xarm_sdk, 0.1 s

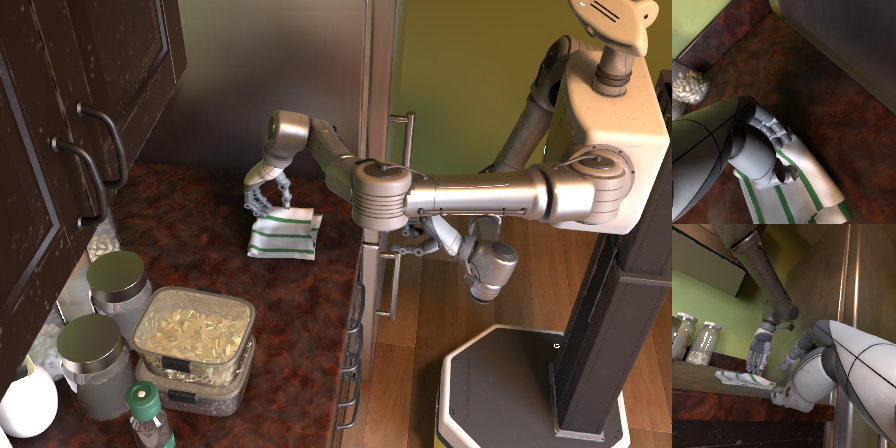R 448 125 962, 90 -4 -43, 39 -37 85, 15, tips 15 29 134, 16 73 136, 7 47 80, -11 43 71. L 727 56 962, -31 0 -95, -95 1 31, 33, tips 14 -26 135, 25 -75 135, 7 -75 135, -11 -75 131. Camera 416 1296 2099, 10 -72 -69, -99 -14 1
right.set_servo_cartesian([447.8, 124.8, 961.7, 116.8, -18.6, 78.6])
right.set_gripper_position(123)
right.move_thumb(15.0, 28.8, 134.4)
right.move_index(16.4, 73.1, 135.6)
right.move_middle(6.8, 46.8, 80.2)
right.move_ring(-10.8, 43.4, 71.0)
left.set_servo_cartesian([726.6, 56.5, 961.8, 161.7, 0.0, -90.3])
left.set_gripper_position(267)
left.move_thumb(14.5, -26.0, 134.6)
left.move_index(24.7, -74.7, 135.5)
left.move_middle(6.9, -74.8, 135.0)
left.move_ring(-11.2, -75.3, 131.2)

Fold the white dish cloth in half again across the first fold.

right.set_servo_cartesian([447.8, 124.8, 961.7, 116.7, -18.6, 78.6])
right.set_gripper_position(125)
right.move_thumb(15.3, 28.8, 134.5)
right.move_index(16.3, 72.8, 135.6)
right.move_middle(6.7, 46.5, 80.3)
right.move_ring(-10.9, 43.4, 71.1)
left.set_servo_cartesian([725.0, 55.9, 953.7, 161.9, 0.0, -90.2])
left.set_gripper_position(266)
left.move_thumb(14.4, -26.2, 134.5)
left.move_index(24.7, -75.0, 134.8)
left.move_middle(6.9, -74.7, 135.0)
